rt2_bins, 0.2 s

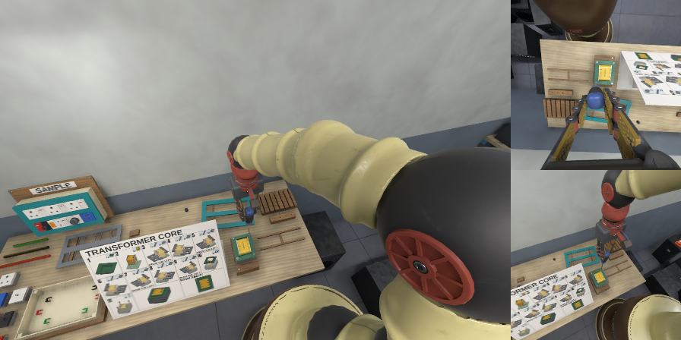R 418 114 1049, 0 0 -100, -13 99 0, 31. Base. Camera 51 175 1684, 64 -15 -75, -22 -97 0

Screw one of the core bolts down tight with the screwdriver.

0 128 128 128 128 128 209 206 128 128 128
